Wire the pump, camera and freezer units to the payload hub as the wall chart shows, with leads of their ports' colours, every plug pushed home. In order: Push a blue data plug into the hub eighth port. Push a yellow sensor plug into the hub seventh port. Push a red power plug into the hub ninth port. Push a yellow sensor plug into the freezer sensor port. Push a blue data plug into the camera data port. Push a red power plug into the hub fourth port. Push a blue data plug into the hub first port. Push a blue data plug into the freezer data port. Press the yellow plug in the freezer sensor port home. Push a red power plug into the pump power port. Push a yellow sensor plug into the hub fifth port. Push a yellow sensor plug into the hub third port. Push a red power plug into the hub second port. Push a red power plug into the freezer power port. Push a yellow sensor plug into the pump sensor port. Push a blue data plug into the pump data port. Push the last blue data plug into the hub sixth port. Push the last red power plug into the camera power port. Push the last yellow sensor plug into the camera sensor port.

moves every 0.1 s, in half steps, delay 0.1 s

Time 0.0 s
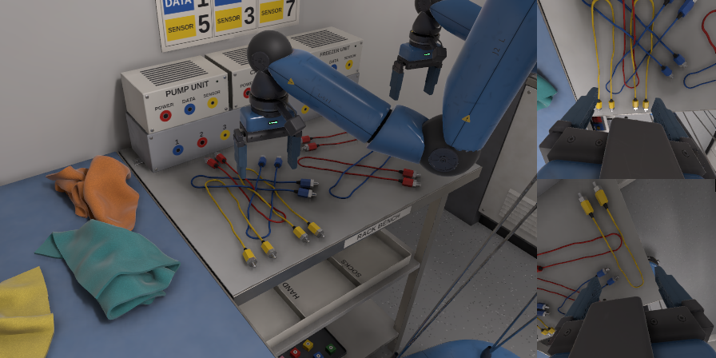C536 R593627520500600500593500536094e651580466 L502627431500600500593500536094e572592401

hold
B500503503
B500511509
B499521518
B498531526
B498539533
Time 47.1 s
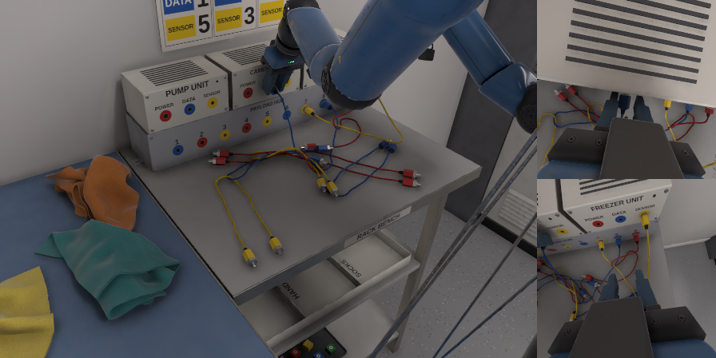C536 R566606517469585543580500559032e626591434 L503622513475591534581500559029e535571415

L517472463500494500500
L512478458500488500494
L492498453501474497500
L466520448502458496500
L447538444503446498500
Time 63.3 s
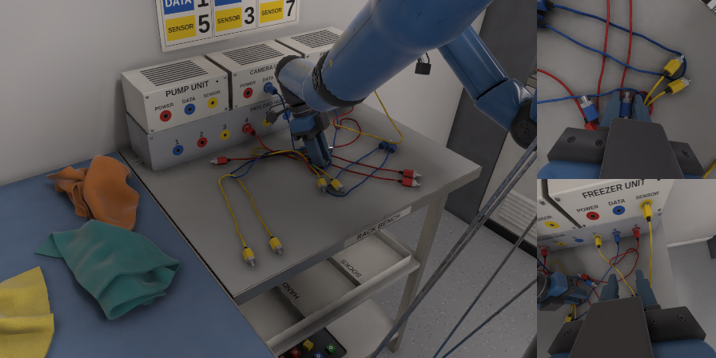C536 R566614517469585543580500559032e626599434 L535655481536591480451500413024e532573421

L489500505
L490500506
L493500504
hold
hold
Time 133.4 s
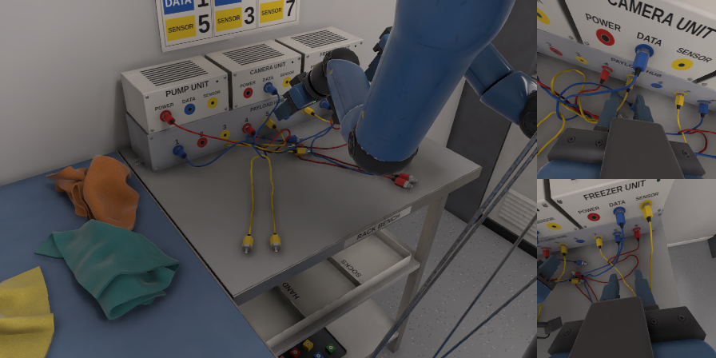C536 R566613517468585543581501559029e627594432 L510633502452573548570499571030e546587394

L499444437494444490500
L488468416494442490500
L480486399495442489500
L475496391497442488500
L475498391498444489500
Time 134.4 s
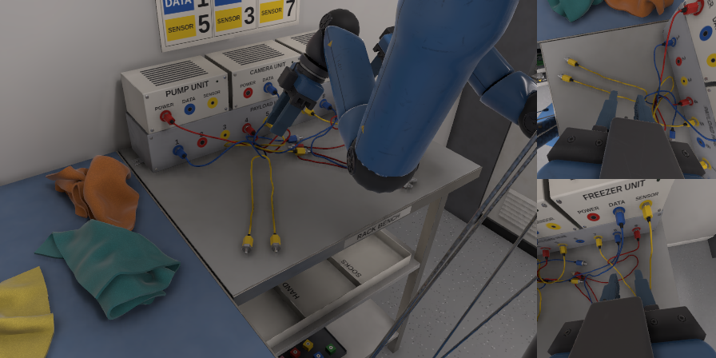C536 R566613517468585542581501559029e627594432 L504619454451586487474500597032e544590386

L484552425504462491500
L482544424509462485500
L482536422513460480500
L482528422515460482500
L482522422512460485500
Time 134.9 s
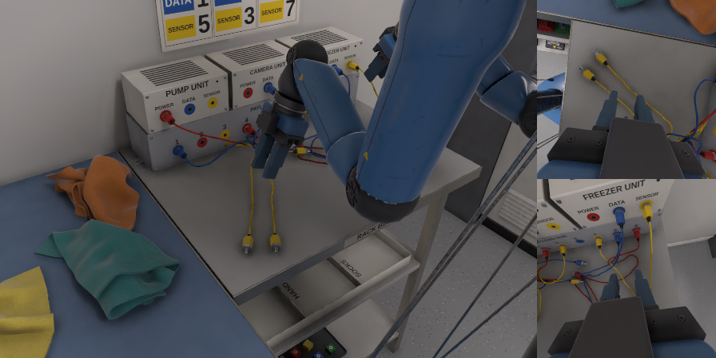C536 R566613517468585542581501559029e627594432 L499632433470593477440500580032e543593372

L484512421513458487500
L484506421516458488500
L486504431513456490500
L488506446509454495500
L492508468506454499500
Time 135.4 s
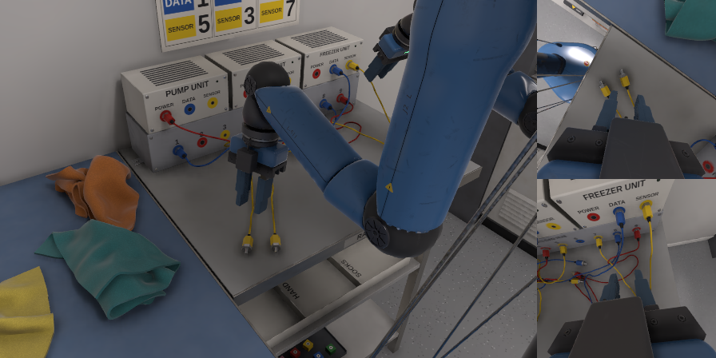C536 R566613517468585543581501559029e627594432 L495636412491598483413500549032e547595359

L495512484502454499500
L499522494494456501500
L500530500488462503500
L500526500487470501500
L500518500488480500500
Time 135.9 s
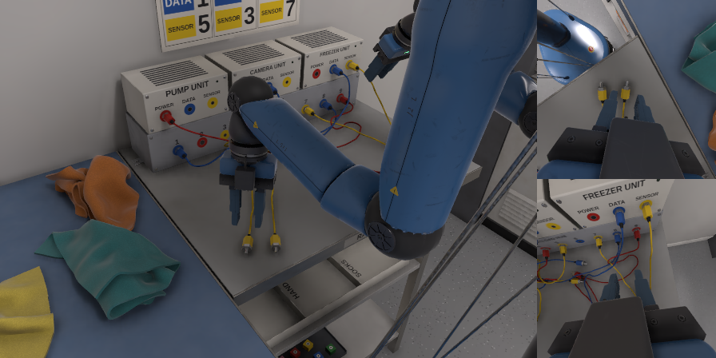C536 R566613517469585543581501559029e627594432 L494641407498598479400500509032e546595359

L500510500494490501500
hold
hold
L501512502490506499500
L500526504481510500500
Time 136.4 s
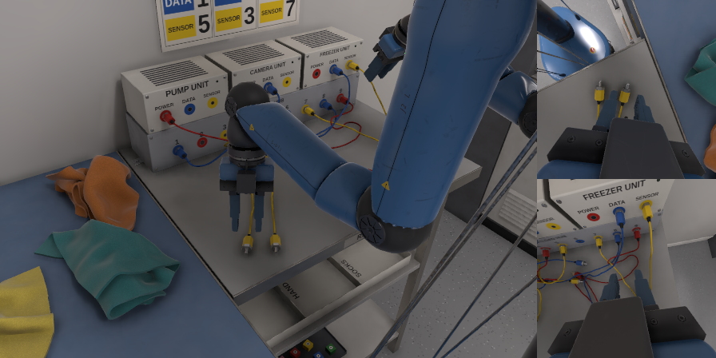C536 R566613517469585543581501559029e627594432 L493644407500596474400500499032e545594361

L499530506479510501500
L499528506481510500500
L500528504488508500500
L501524502496504500500
L502518499498500501500
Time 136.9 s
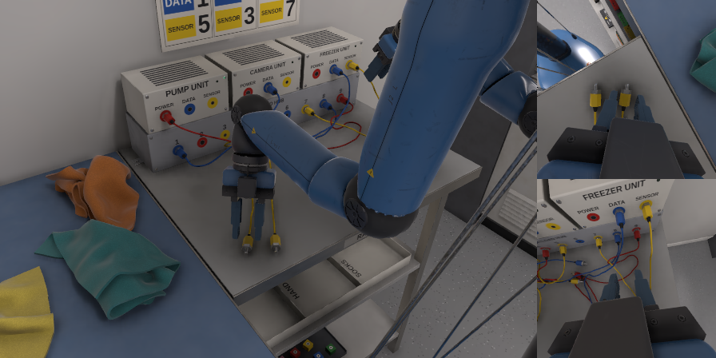C536 R566613517469585542581501559029e627594432 L493652408497591458400500508032e541594367

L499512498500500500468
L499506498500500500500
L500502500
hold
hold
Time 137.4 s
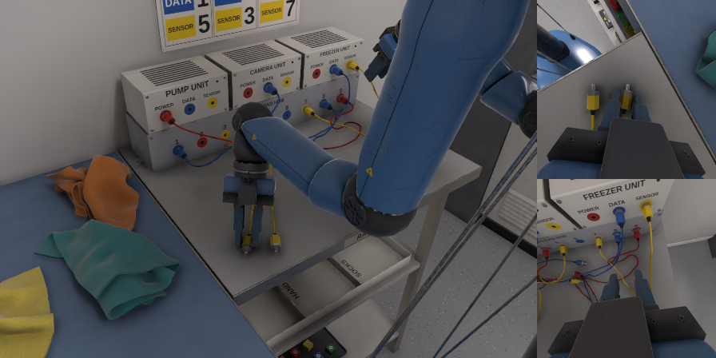C536 R566613517469585543581501559029e627594432 L493655408497590457400500508019e541594368

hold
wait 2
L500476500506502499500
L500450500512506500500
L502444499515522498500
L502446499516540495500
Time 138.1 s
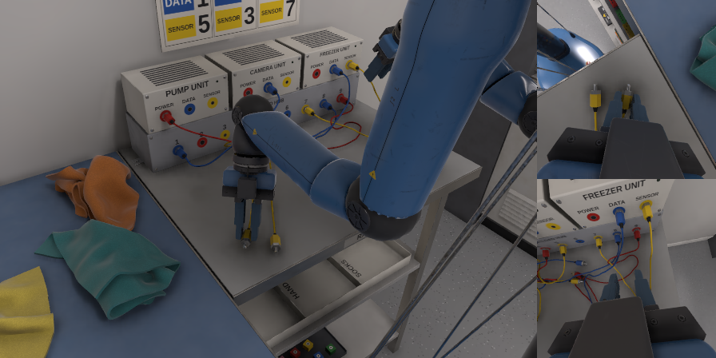C536 R566613517469585542581501559029e627594432 L493650408496592462400500510019e542594366

L501452502510552496500
L499460510502558499500
L499464529493558504500
L499462548488558507500
L500458568487558510500
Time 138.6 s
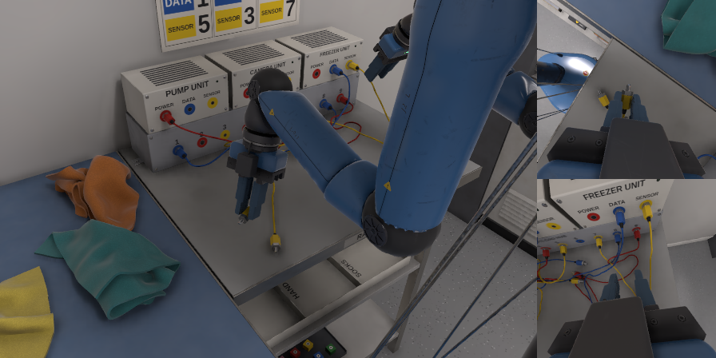C536 R566613517468585543581501559029e627594432 L493637411482594473417500555018e546594361

L499454583490558511500
L499450585494554506500
L499450583499550503500
L500466584500550500500
L499482590500556500500
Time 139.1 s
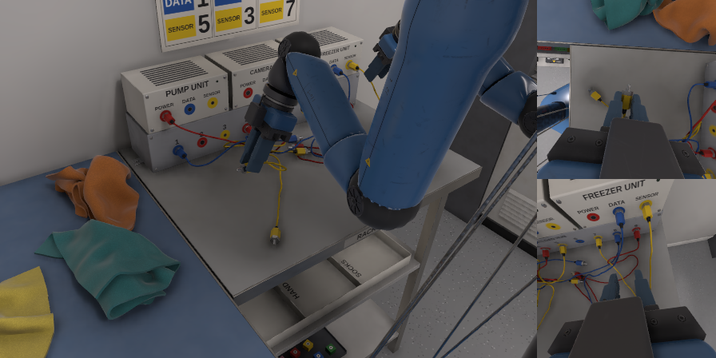C536 R566613517469585543581501559029e627594432 L493624433462590481457501590018e543593372

L497492603502562499500
L498500612502568499500
L495508614502572499500
L492520608502574499500
L479544593502574499500
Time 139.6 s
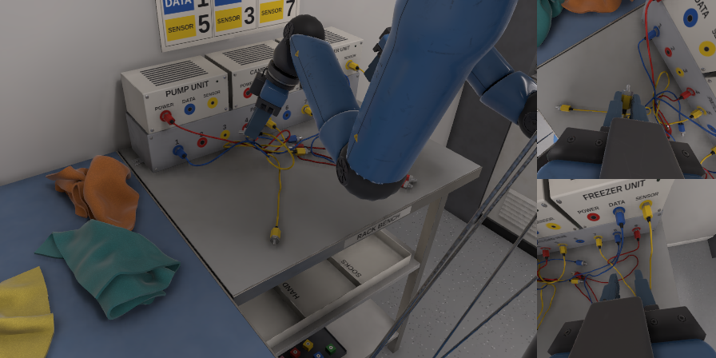C536 R566613517469585543581501559029e627594432 L492623462458591506516501599018e540590384

L470566577503574501500
L466576559504566500500
L466574547503556498500
L469560541502542499500
L473544536500528500500
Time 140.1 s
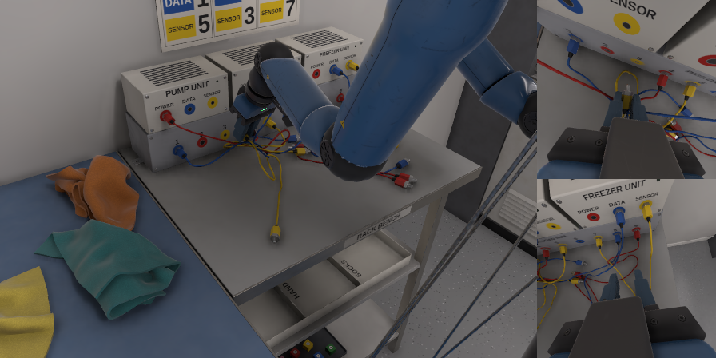C536 R566613517469585543581501559029e627594432 L485639482471591530573500569018e534587391

L479528527
L484516519502502499500
L492508510
hold
hold
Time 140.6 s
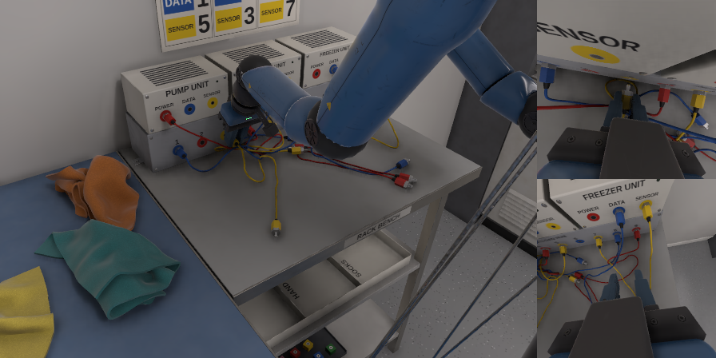C536 R566613517468585543581501559029e627594432 L480646489475591534581500559018e529583398

L494500506
L490502511
L488502512
L491500512501500502500
L491498515
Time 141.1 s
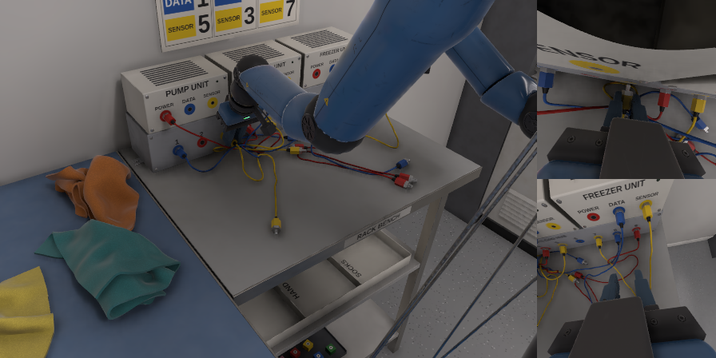C536 R566613517468585543581501559029e627594432 L478647490475591534581500559018e527581400

L485498518
L481498523504500502500
L479498527
L482496525505500504500
L485498518
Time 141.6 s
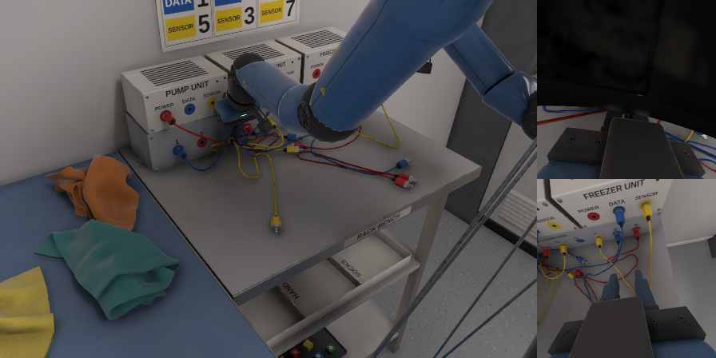C536 R567613516468585543581501559029e627594432 L476647493475591534581500559018e525578404

L492498510504500502500
L498500501503500501500
hold
L498500501
hold
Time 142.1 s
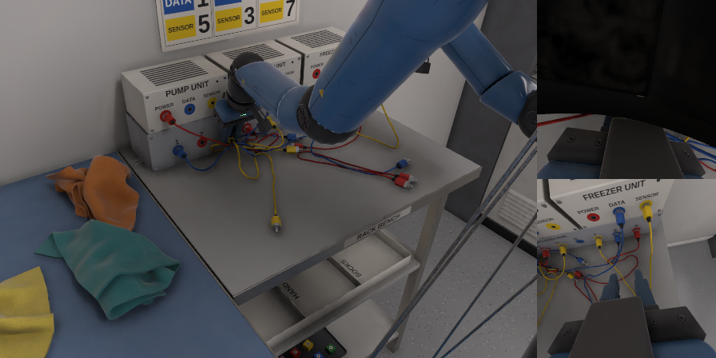C536 R566613517469585543581501559029e627594432 L476647493475591534581500559018e526580402

hold
L499500503501500502511
hold
L499500503500500500500
hold
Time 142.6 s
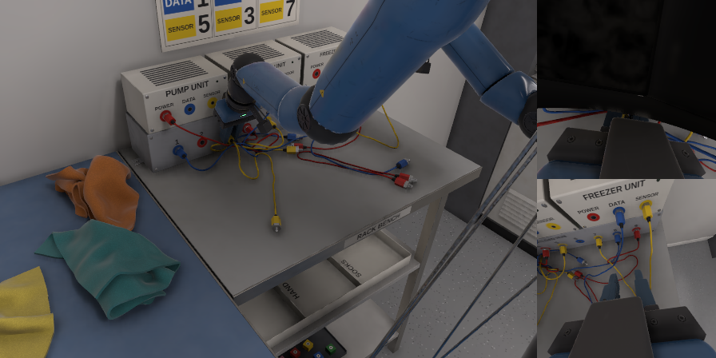C536 R566613517468585543581501559029e627594432 L476647493475590534581500559018e526580402

hold
hold
R503498501500500500540 L502496496
R512486509500498500540 L509476485
R525476518500498500540 L520456471500506500500
